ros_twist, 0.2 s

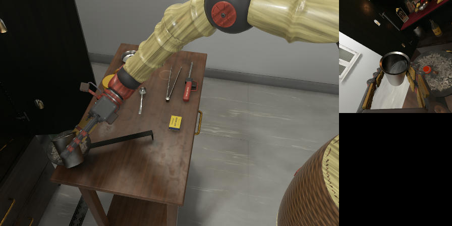R 607 542 1037, -26 90 -35, 70 -8 -71, 60. Camera 94 557 1689, 54 -38 -75, -56 -83 1

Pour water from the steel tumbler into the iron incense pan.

twist: {linear: {x: -0.004, y: 0.010, z: -0.005}, angular: {x: 0.02, y: 0.21, z: 0.02}}
gripper: {position: 0.041}
